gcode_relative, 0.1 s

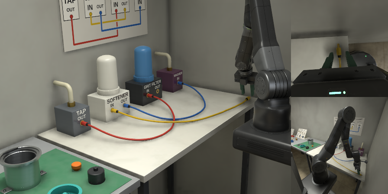R 328 -315 46, 3 -34 -94, -100 -9 0, 39. Camera -518 1388 640, 65 -70 -31, -74 -67 -3

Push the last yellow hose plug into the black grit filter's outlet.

G91 G1 X0.7 Y-2.5 Z-8.2
